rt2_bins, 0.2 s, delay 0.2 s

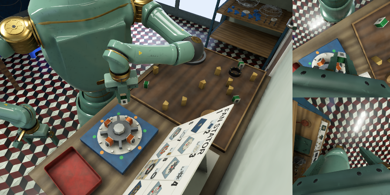R 247 -350 663, 0 0 -100, -50 -87 0, 110. L 390 15 915, 0 1 -100, 31 95 1, 23. Base. Camera 863 -155 1491, -57 33 -75, 48 88 1

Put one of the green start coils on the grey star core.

0 128 128 128 128 128 128 0 128 125 114 128 129 126 225 128 128 128
